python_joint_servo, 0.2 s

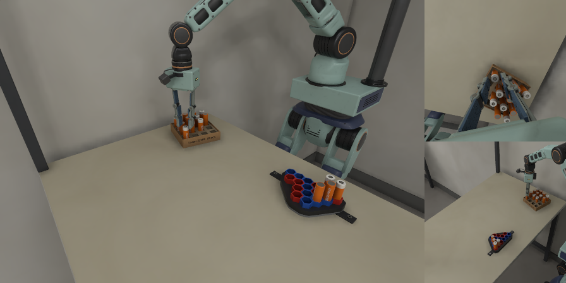R joints 15 44 -8 85 7 51 -57, 563 -200 96, 0 0 -100, 52 -85 1, 32. Torso joints 406. Base. Camera 978 472 462, -54 -68 -50, -78 62 0
arm.servo_j([0.266, 0.764, -0.137, 1.486, 0.117, 0.894, -0.987])
arm.gripper.move(0.032)
torso.move(0.406)
base.move(0.000, 0.000, 0.000)

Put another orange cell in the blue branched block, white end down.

arm.servo_j([0.267, 0.776, -0.135, 1.487, 0.119, 0.880, -0.988])
